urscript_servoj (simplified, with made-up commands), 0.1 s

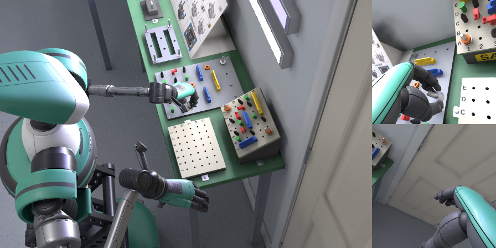R joints 102 84 -71 144 -99 87 -120, 350 -225 341, 0 0 -100, 100 0 0, 96, tips 15 -12 123, 21 106 124, 4 106 125, -13 107 122, -28 104 102. L joints 0 29 -14 125 -8 -91 62, 430 273 71, 10 1 -99, -76 -64 -8, 16, tips 15 -30 124, 24 -61 125, 7 -62 125, -10 -43 56, -22 -42 51. Torso joints 330. Base. Camera 336 -831 1652, 4 55 -84, 99 -14 -4
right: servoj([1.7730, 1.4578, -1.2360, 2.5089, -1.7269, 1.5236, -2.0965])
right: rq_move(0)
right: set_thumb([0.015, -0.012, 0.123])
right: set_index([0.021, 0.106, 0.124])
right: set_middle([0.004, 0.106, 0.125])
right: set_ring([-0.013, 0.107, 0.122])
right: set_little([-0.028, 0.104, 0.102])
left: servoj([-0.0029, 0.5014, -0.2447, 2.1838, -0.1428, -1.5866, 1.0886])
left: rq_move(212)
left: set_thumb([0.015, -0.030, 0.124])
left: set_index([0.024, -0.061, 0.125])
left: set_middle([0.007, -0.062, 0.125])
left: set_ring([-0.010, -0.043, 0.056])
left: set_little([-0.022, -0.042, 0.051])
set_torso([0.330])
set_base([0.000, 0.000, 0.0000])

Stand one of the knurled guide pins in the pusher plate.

left: servoj([0.0058, 0.3715, -0.3738, 2.2063, -0.3411, -1.8123, 1.2303])
left: rq_move(251)
left: set_thumb([0.017, -0.047, 0.119])
left: set_index([0.023, -0.053, 0.123])
left: set_middle([0.006, -0.055, 0.122])
left: set_ring([-0.010, -0.043, 0.055])
left: set_little([-0.021, -0.041, 0.051])
set_base([0.000, 0.000, 0.0004])
